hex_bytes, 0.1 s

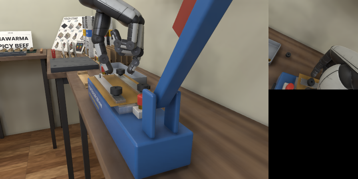R -37 103 507, -1 100 -1, 99 2 11, 18, tips 22 39 176, 22 95 178, 9 62 105, -14 57 94, -30 55 85. Base. Camera 205, 0 31 95, 100 0 0

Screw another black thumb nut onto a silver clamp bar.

7F480380080E7F56A3DEB800800800800800800800800800800800800800800800800800800
